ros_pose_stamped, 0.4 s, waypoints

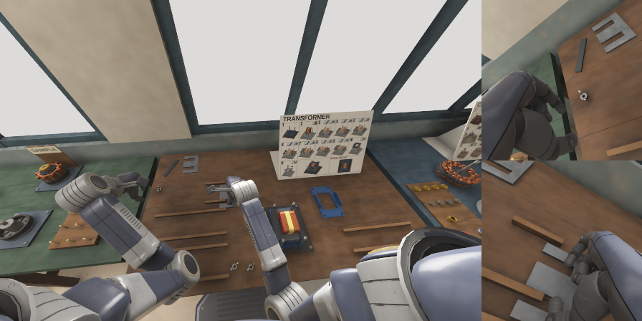R 465 10 816, -1 22 -98, 100 -3 -2, 27, tips 16 18 108, 16 77 110, 6 43 74, -10 41 66, -21 39 60. L 437 320 932, -1 0 -100, -99 -15 0, 17, tips 15 -24 124, 15 -69 125, 7 -43 74, -10 -40 66, -21 -39 59. Base. Camera 110 -7 1455, 65 -7 -76, -10 -99 0
right_pose: {position: {x: 0.4647, y: 0.0100, z: 0.8164}, orientation: {x: -0.715, y: -0.690, z: -0.073, w: 0.083}}
right_gripper: {position: 0.0272}
right_thumb: {thumb_x: 0.0161, thumb_y: 0.0177, thumb_z: 0.1080}
right_index: {index_x: 0.0159, index_y: 0.0767, index_z: 0.1098}
right_middle: {middle_x: 0.0065, middle_y: 0.0432, middle_z: 0.0743}
right_ring: {ring_x: -0.0103, ring_y: 0.0406, ring_z: 0.0657}
right_little: {little_x: -0.0212, little_y: 0.0391, little_z: 0.0597}
left_pose: {position: {x: 0.4369, y: 0.3203, z: 0.9319}, orientation: {x: 0.759, y: -0.651, z: -0.003, w: 0.000}}
left_gripper: {position: 0.0171}
left_thumb: {thumb_x: 0.0148, thumb_y: -0.0242, thumb_z: 0.1243}
left_index: {index_x: 0.0152, index_y: -0.0691, index_z: 0.1254}
left_middle: {middle_x: 0.0065, middle_y: -0.0434, middle_z: 0.0740}
left_ring: {ring_x: -0.0098, ring_y: -0.0398, ring_z: 0.0661}
left_little: {little_x: -0.0214, little_y: -0.0388, little_z: 0.0593}
base: {forward: 0.0000, left: 0.0000, turn_left: 0.000}

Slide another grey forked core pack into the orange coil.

right_pose: {position: {x: 0.4656, y: 0.0106, z: 0.8150}, orientation: {x: -0.715, y: -0.690, z: -0.074, w: 0.083}}
right_gripper: {position: 0.0169}
right_thumb: {thumb_x: 0.0165, thumb_y: 0.0237, thumb_z: 0.1054}
right_index: {index_x: 0.0167, index_y: 0.0710, index_z: 0.1067}
right_middle: {middle_x: 0.0059, middle_y: 0.0432, middle_z: 0.0728}
right_ring: {ring_x: -0.0103, ring_y: 0.0400, ring_z: 0.0642}
right_little: {little_x: -0.0212, little_y: 0.0391, little_z: 0.0575}
left_pose: {position: {x: 0.4368, y: 0.3203, z: 0.9321}, orientation: {x: 0.759, y: -0.651, z: -0.004, w: 0.000}}
left_gripper: {position: 0.0169}
left_thumb: {thumb_x: 0.0150, thumb_y: -0.0241, thumb_z: 0.1243}
left_index: {index_x: 0.0151, index_y: -0.0692, index_z: 0.1254}
left_middle: {middle_x: 0.0065, middle_y: -0.0434, middle_z: 0.0741}
left_ring: {ring_x: -0.0099, ring_y: -0.0405, ring_z: 0.0653}
left_little: {little_x: -0.0210, little_y: -0.0392, little_z: 0.0594}
